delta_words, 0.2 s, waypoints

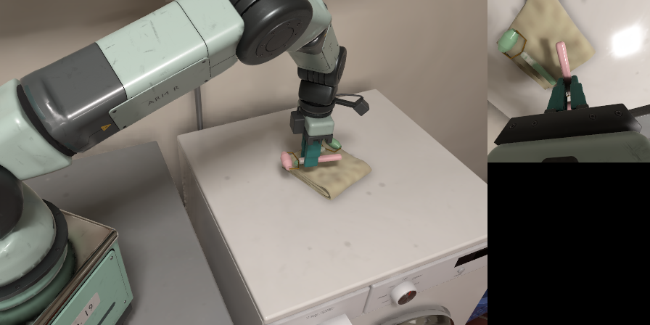R 140 624 735, -1 100 0, 17 0 -99, 13. Camera 701, 0 66 76, 100 0 0

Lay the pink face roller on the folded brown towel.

R right 46 down 1 away 20 ccw 24 close 6
